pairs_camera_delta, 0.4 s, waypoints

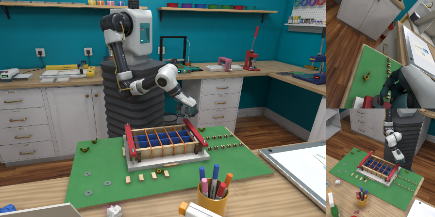R 111 45 989, -1 92 39, 100 2 -1, 7, tips 18 31 107, 18 61 108, 6 44 64, -10 41 57, -22 41 52. Base. Camera 522, 2 -92 -39

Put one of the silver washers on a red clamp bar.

position x=+0 y=+2 z=+2 grip=-7 thumb thumb_x=+0 thumb_y=+2 thumb_z=-2 index index_x=+0 index_y=-5 index_z=-2 middle middle_x=+0 middle_y=+0 middle_z=+0 ring ring_x=+0 ring_y=+0 ring_z=+0 little little_x=+0 little_y=+0 little_z=+0 | base forward=+0 left=+0 turn_left=+0.0
